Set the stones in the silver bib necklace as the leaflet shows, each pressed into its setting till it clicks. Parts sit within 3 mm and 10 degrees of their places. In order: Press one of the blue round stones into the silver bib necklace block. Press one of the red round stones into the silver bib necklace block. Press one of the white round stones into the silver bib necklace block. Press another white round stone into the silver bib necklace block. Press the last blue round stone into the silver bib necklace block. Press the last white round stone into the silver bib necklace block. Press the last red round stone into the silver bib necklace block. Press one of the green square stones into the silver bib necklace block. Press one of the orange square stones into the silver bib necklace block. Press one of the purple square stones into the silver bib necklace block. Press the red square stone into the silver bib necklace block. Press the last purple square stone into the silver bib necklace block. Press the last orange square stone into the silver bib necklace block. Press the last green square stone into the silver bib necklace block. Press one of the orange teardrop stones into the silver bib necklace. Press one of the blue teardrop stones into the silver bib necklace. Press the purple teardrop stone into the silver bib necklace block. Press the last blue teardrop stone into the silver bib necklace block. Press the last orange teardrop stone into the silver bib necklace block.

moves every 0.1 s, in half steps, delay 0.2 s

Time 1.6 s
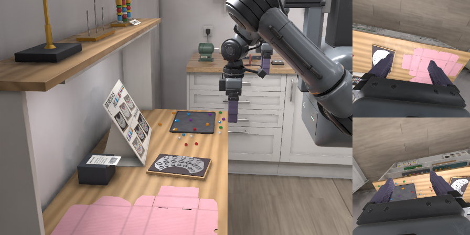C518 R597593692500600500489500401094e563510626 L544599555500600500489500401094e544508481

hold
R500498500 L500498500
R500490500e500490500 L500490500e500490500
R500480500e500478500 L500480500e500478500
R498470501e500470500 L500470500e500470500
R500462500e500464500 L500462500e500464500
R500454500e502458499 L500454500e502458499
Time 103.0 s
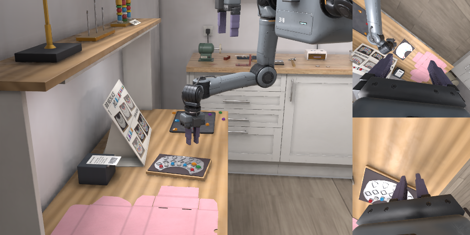C518 R514658644500600499590500543025e592592676 L544540607500600500531500405094e574449541

R500502629500508500500
R496498630502508499500
R494498630502510499500
R496500630502510499500
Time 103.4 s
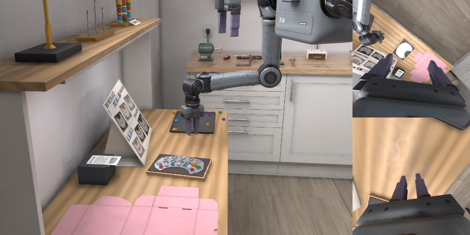C518 R515658673500600499593500537025e599592677 L545540607500600500531500405094e574449541

R498502631502508499500
R496500632500508500500
R496502632500508500500
R496504630502510499500
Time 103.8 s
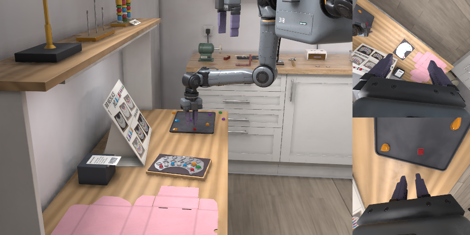C518 R514658702501600499595499531025e595592678 L544540607500600500531500405094e574449541

R496510630502510499500
R495516626500508500500
R495516611501508502500
R495514595502506501500e484478562
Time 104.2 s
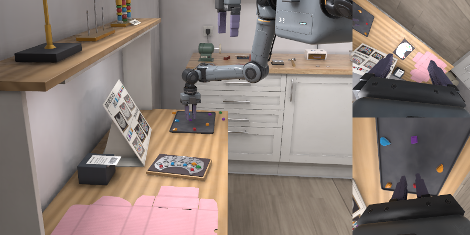C518 R514660727501600499597499525025e587591691 L544540607500600500531500405094e574449541

R499514566502504499500
R501514541
R501510520501502502500
R502506508
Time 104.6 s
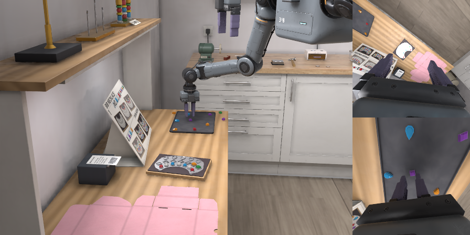C518 R513663749501600499598499520025e582586705 L544540608500600500531500405094e574449541

R501504502
R500502500
hold
hold
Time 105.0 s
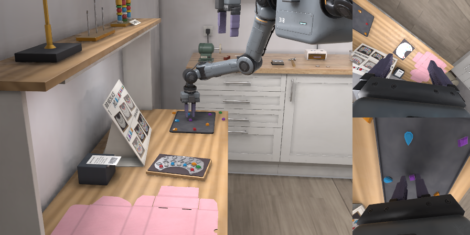C518 R513665751500600499598500520025e582585707 L544540607500600500531500405094e574449541

hold
hold
R500508500
R501516498
R501518498
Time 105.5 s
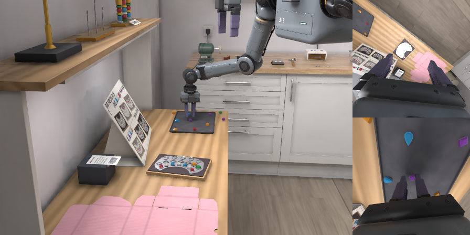C518 R513665751500600499598500520025e582585707 L544540608500600500531500405094e574449541

R500516500500498500500
R498510501
R498506501
hold
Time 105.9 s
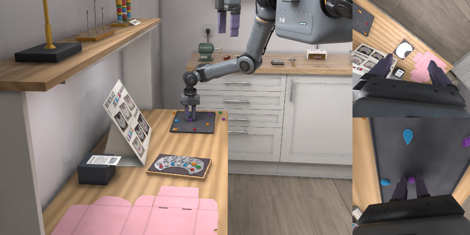C518 R514669750500600499598500520025e582584709 L544540607500600500531500405094e574449541

hold
R500500500500500500475
hold
hold
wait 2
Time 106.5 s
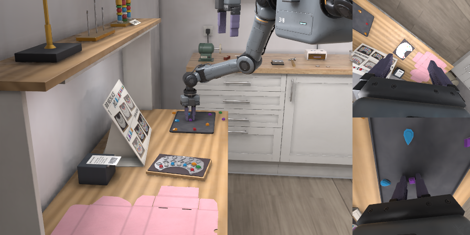C518 R513669750500600499598500520025e582584709 L544540607500600500531500405094e574449541

hold
hold
hold
R499488498
R501476496
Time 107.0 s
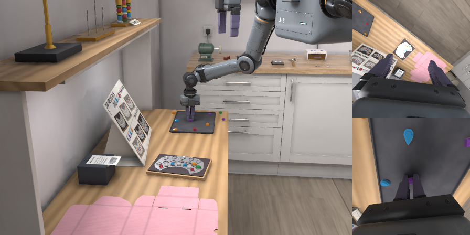C518 R513669750500600499598500520014e582584709 L544540607500600500531500405094e574449541

R502470483
R501468465499498498500
R498470432499496498500
R497474404500494500500
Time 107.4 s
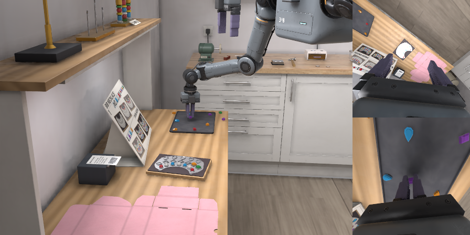C518 R514665749500600500598500520014e583585707 L544540608500600500531500405094e574449541

R497482381500492500500
R498486370499490498500
R495490367499490498500
R495496365500490500500
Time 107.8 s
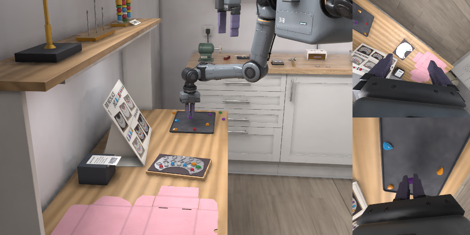C518 R513659729500600500597500525014e586590692 L545540607500600500531500405094e574449541

R496498364498490501500
R499500366498492501500
R495502367500492500500
R496504371500490500500
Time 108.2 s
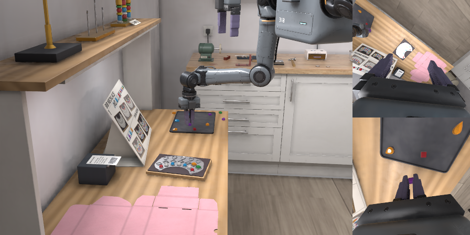C518 R511657696500600500594500533014e592592680 L545540607500600500531500405094e574449541

R499502372498490501500
R502502369498490499500
R499500366498492499500
R495498365498492501500
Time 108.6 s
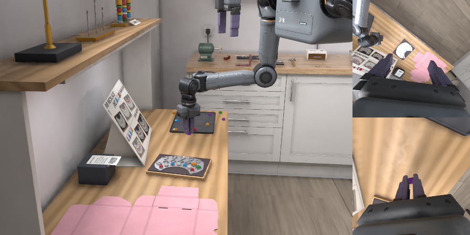C518 R510658670500600500592500539014e594592678 L544540608500600500531500405094e574449541

R495498367500490500500
R496500371500490500500
R495500383498492501500
R497502397498492501500
